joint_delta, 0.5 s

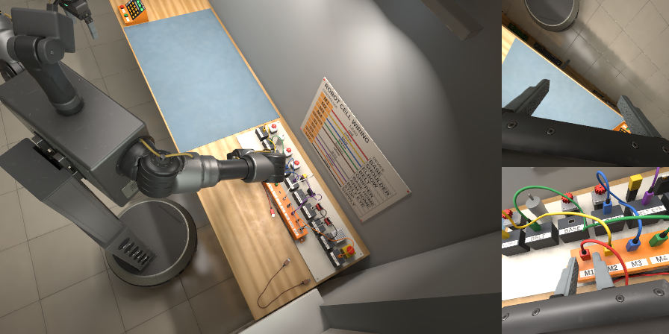R joints 65 35 -127 90 -19 -66 -25, 546 -356 82, 65 -33 -68, -45 -89 0, 24. L joints -15 128 20 129 -67 29 146, 368 436 512, 0 0 -100, 0 100 0, 110. Torso joints 924. Base. Camera -103 -585 1360, 42 18 -89, 59 -80 11

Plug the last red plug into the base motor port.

R418580715679251362454516 L498501501499501500500500 B500500500
